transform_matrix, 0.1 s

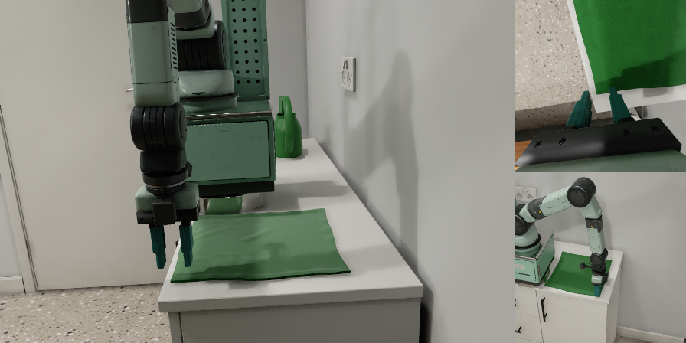R 386 -63 842, 0 0 -100, 0 100 0, 34. Camera 1075 78 1174, -96 1 -27, 2 100 -5
matrix: -1.000 0.001 -0.004 0.386 0.001 1.000 0.001 -0.063 0.004 0.001 -1.000 0.842; gripper: 0.034

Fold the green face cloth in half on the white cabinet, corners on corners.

matrix: -1.000 0.000 0.000 0.386 0.000 1.000 0.000 -0.063 0.000 0.000 -1.000 0.837
